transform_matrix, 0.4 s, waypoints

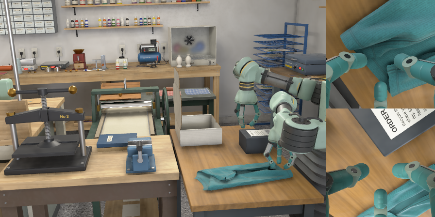R 419 -147 143, 0 0 -100, -41 91 0, 34, tips 0 -25 147, 22 13 146, -22 13 147. L 338 40 37, 1 1 -100, 99 15 1, 40, tips 0 28 147, 24 -14 147, -24 -14 147. Base. Camera 853 1266 622, -6 -96 -27, -100 7 -3
right matrix: -0.910 -0.414 0.001 0.419 -0.414 0.910 -0.001 -0.147 -0.001 -0.001 -1.000 0.143; gripper: 0.034; thumb: 0.000 -0.025 0.147; index: 0.022 0.013 0.146; middle: -0.022 0.013 0.147
left matrix: -0.155 0.988 0.008 0.338 0.988 0.155 0.008 0.040 0.006 0.009 -1.000 0.037; gripper: 0.040; thumb: 0.000 0.028 0.147; index: 0.024 -0.014 0.147; middle: -0.024 -0.014 0.147
base: 0.000 0.000 0.000

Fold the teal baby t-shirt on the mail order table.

right matrix: -0.910 -0.414 0.001 0.419 -0.414 0.910 -0.001 -0.147 -0.001 -0.002 -1.000 0.143
left matrix: -0.407 0.913 -0.002 0.345 0.913 0.407 -0.009 0.042 -0.007 -0.005 -1.000 0.020; gripper: 0.044; thumb: 0.000 0.030 0.147; index: 0.026 -0.015 0.147; middle: -0.026 -0.015 0.147
